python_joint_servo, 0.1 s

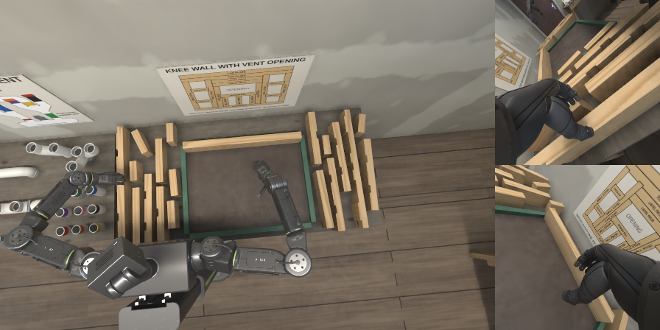R joints 52 110 -61 120 110 -42 -23, 383 -417 251, 0 0 -100, 88 47 0, 48, tips 13 9 104, 18 70 105, 4 70 105, -10 70 102, -23 72 92. L joints 88 74 -111 102 124 -54 -79, 420 294 125, 0 0 -100, -2 100 0, 53, tips 13 -6 105, 18 -71 106, 3 -72 105, -10 -72 102, -23 -73 91. Torso joints 742. Base. Camera 180 -353 1460, 20 -1 -98, -9 -100 0
right.servo_j([0.903, 1.912, -1.071, 2.092, 1.923, -0.732, -0.400])
right.gripper.move(0.048)
right.move_thumb(0.013, 0.009, 0.104)
right.move_index(0.018, 0.070, 0.105)
right.move_middle(0.004, 0.070, 0.105)
right.move_ring(-0.010, 0.070, 0.102)
right.move_little(-0.023, 0.072, 0.092)
left.servo_j([1.535, 1.289, -1.935, 1.782, 2.160, -0.945, -1.382])
left.gripper.move(0.053)
left.move_thumb(0.013, -0.006, 0.105)
left.move_index(0.018, -0.071, 0.106)
left.move_middle(0.003, -0.072, 0.105)
left.move_ring(-0.010, -0.072, 0.102)
left.move_little(-0.023, -0.073, 0.091)
torso.move(0.742)
base.move(0.000, 0.000, 0.000)

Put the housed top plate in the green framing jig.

right.move_thumb(0.013, 0.008, 0.105)
right.move_middle(0.004, 0.069, 0.105)
left.servo_j([1.495, 1.269, -1.946, 1.757, 2.166, -0.904, -1.417])
left.gripper.move(0.036)
left.move_thumb(0.013, -0.016, 0.104)
left.move_index(0.018, -0.067, 0.105)
left.move_middle(0.003, -0.069, 0.105)
left.move_ring(-0.010, -0.070, 0.102)
left.move_little(-0.023, -0.072, 0.091)
